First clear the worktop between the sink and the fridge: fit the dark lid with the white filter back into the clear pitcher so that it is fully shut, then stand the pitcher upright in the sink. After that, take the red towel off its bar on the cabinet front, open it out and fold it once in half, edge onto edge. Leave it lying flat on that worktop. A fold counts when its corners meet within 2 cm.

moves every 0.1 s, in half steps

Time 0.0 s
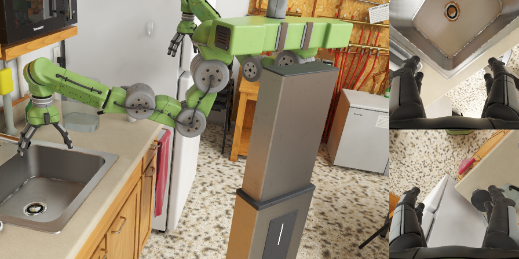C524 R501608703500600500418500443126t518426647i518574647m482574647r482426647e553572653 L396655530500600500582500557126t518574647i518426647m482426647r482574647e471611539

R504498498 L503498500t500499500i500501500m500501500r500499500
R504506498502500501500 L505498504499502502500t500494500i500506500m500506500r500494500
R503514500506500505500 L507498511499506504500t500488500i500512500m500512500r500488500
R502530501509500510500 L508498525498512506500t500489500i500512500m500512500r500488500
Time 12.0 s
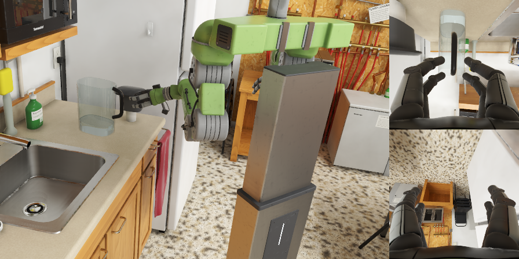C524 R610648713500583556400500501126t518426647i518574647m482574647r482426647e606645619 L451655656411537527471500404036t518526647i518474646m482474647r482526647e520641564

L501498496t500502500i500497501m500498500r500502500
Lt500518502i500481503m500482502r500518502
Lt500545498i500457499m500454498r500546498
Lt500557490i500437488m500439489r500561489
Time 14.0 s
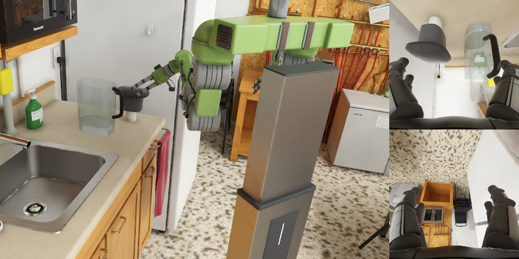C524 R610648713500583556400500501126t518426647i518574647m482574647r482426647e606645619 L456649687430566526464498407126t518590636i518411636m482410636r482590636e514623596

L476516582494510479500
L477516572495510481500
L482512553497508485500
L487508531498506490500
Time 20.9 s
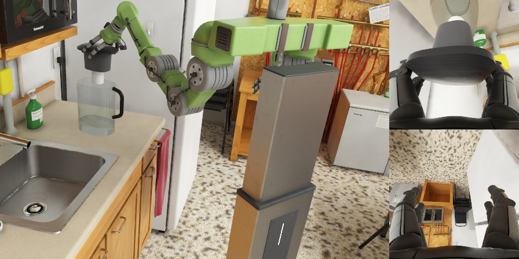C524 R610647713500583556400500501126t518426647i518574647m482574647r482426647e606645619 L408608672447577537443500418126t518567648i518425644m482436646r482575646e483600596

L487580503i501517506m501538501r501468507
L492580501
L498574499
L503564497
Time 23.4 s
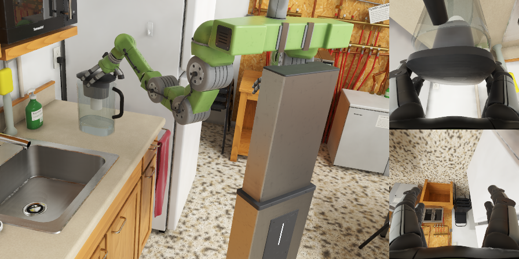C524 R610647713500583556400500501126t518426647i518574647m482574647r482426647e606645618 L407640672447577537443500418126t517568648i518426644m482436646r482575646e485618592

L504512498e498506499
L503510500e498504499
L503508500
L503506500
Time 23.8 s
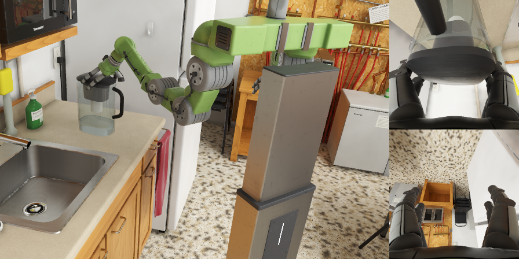C524 R610647713500583556400500501126t518426647i518574647m482574647r482426647e606645619 L407643672447577536443500418126t518568648i518426644m482436646r482575646e486619592

L503508500
L503510500
L503510500
L501508498t500484504i500514505m500540501
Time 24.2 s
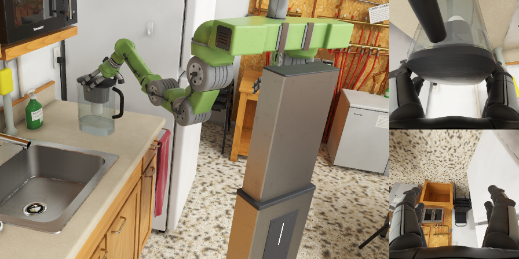C524 R610647713500583556400500501126t518426647i518574647m482574647r482426647e606645619 L407645672447577537443500418126t518568648i518426644m482436646r482575646e486620592

L501508498
L501514498
L501518498
L501522498
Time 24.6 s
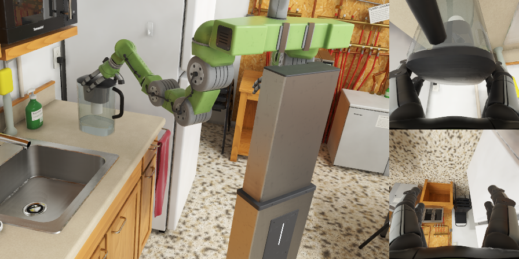C524 R610647713500583556400500501126t518426647i518574647m482574647r482426647e606645619 L407645673447576537443500418126t518568648i518425644m482436646r482575646e486621592

L501526498
L501530498
L501534498
L501538498t501482504i500527507m500536501
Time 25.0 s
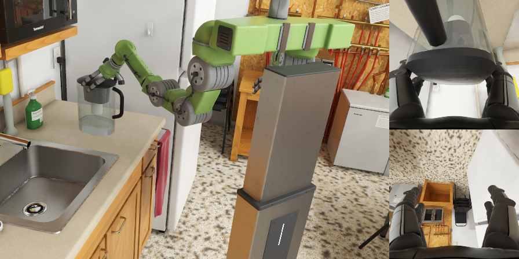C524 R610647713500583556400500501126t518426647i518574647m482574647r482426647e606645619 L407646673446576537443500418126t518568648i518425644m482436646r482575646e486621592

L501542498
L497500500500500500500
L498500499500500497500
hold
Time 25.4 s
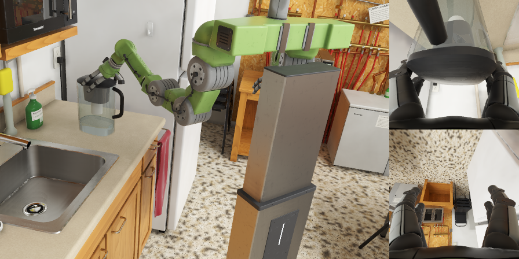C524 R610648713500583556400500501126t518426647i518574647m482574647r482426647e606645619 L407646673447576537443500418125t519569648i518428645m482436646r482575646e486620592

hold
hold
hold
L500498497500500500500
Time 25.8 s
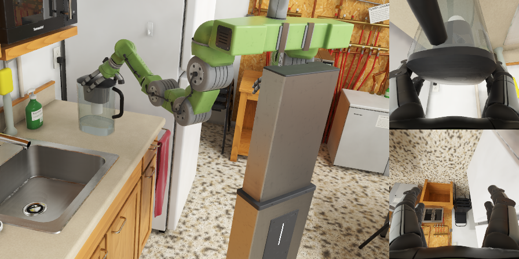C524 R610647713500583556400500501126t518426647i518574647m482574647r482426647e606645619 L407646673447576537443501418125t519568648i518428645m482436646r482575646e486621592

hold
hold
hold
hold
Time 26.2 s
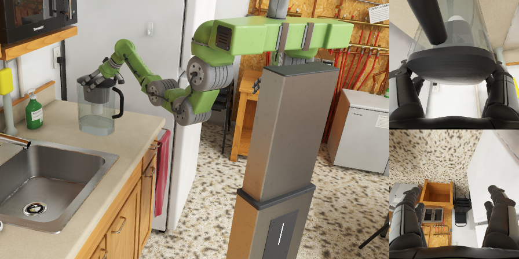C524 R610647713500583556400500501126t518426647i518574647m482574647r482426647e606645619 L407646673447577537443500418125t519568648i518428645m482436646r482575646e486620592

hold
hold
hold
Lt499483504i500523507m500534501r500469507
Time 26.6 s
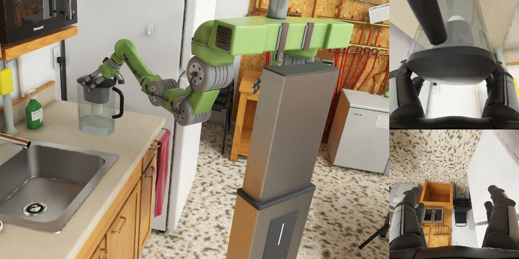C524 R610647713500583556400500501126t518426647i518574647m482574647r482426647e606645619 L407646673447577537443500418125t519568648i518428645m482436646r482575646e486620592

Lt500492502i500511504m500516502r500485504
Lt501500500i500500501m500500501r500501500
Lt500501500i500500501m500499500
Lt500501500i500500501m500499500r500501499
Lt500501500i500501501m500499500r500501499
Lt500502500i500500501m500498500r500503498
Lt500510495i500494498m500486497r500509494
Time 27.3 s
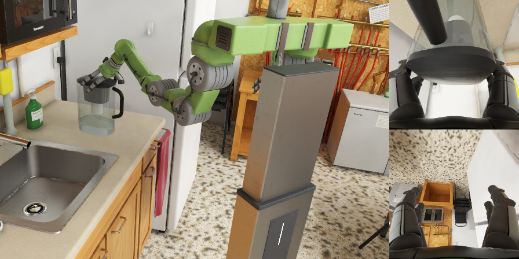C524 R610647713500583556400500501126t518426647i518574647m482574647r482426647e606645619 L407645673447576537443501418126t519573647i518421643m482432646r482578644e486621592

Lt499512494i500495498m500486496r500508495
Lt499510494r500504497
Lt500501499i500500499r500499501
Li500502501m500499500r500497503
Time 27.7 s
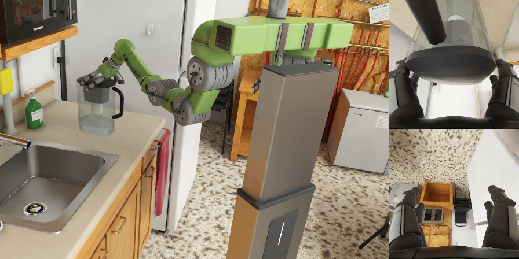C524 R610647713500583556400500501126t518426647i518574647m482574647r482426647e606645619 L406645673447576537443500418126t518583641i518417641m482419642r482584641e486620592

Lr500497502
hold
hold
L503500497i500502501
L503504497
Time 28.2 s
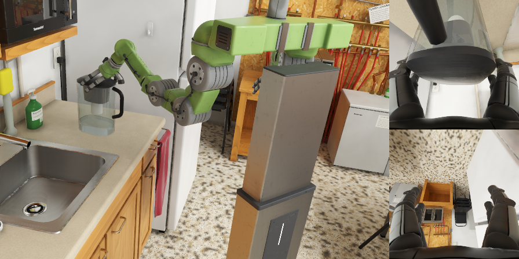C524 R610647713500583556400500501126t518426647i518574647m482574647r482426647e606645619 L407645673447576537443501418126t519581642i518418642m482419643r482581642e486621592

L508506494502498501500
L515506492503494505500
L526506488507488514500
L535508483509482520500
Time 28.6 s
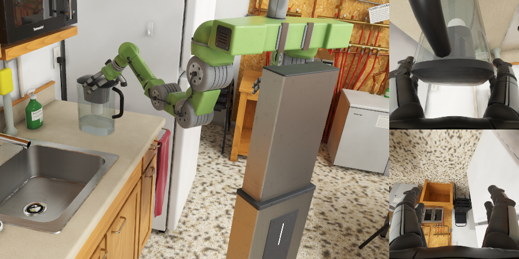C524 R610647713500583556400500501126t518426647i518574647m482574647r482426647e606645619 L410647672442573536447500415126t519581642i518419643m482419643r482581642e490625590

L541512479512478523500
L539516481512478526500
L530524486514482527500
L516532493513488529500m500503501
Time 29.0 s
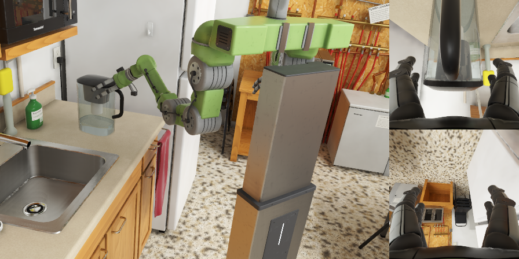C524 R610647713500583556400500501126t518426647i518574647m482574647r482426647e606645619 L417650668425557532460500408126t519581642i518419643m482419643r482581642e501637584

L504534495509494526500t500494503i500506503m500509503r500495503
L498530499509498520500t500489504i500512503m500514503r500489504
L498520499507500514500t500489504i500512503m500511503r500489504
Lt500492502i500509502m500509501r500490502
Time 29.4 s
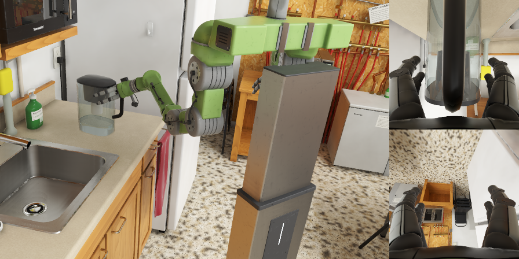C524 R610648713500583556400500501126t518426647i518574647m482574647r482426647e606645619 L417656668416544533463500407126t519572646i518430646m482431646r482573646e505644580

L500500497i500509501m500510501r500490501
Lt500497500i500513500m500512500r500487500
Lt500495500i500512500m500499500r500488500
Lt500490500i500511500m500499500r500498500
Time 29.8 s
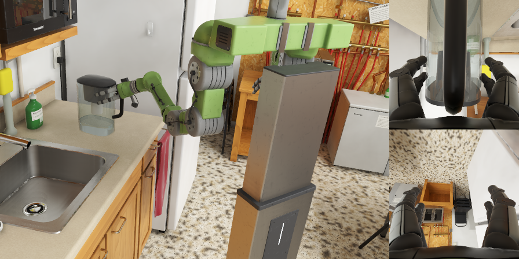C524 R610648713500583556400500501126t518426647i518574647m482574647r482426647e606645619 L417656668416543534463500407112t519567647i518439647m482437646r482563646e505644580

Lt500490500i500498501r500501501
Lt500491500i500498501
Lt500499501i500511502m500509502r500489502
Lt500490502i500531500m500527503r500472501
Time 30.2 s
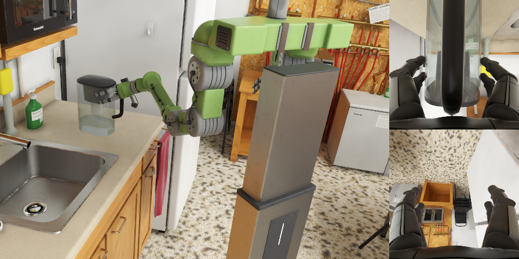C524 R610647713500583556400500501126t518426647i518574647m482574647r482426647e606645619 L417656668416543534463500407104t519558647i518438647m482434646r482562647e505644580

Lt500479501i500546496m500543500r500458498
Lt500475500i500547495m500545499r500455497
Li500545496m500543499
Lt500475500m500542499r500454497
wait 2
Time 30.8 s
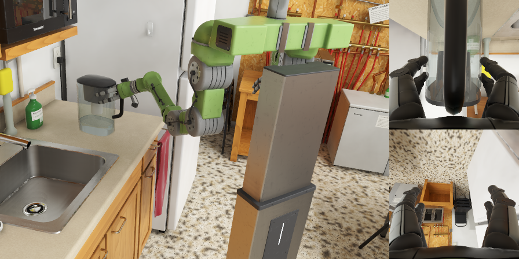C524 R610648713500583556400500501126t518426647i518574647m482574647r482426647e606645619 L417656668416543534463500407100t519558648i518442647m482438647r482561647e505644580

L499490494500500503500
L501478493502498504500
L501458490504496508500
L502440488504494511500
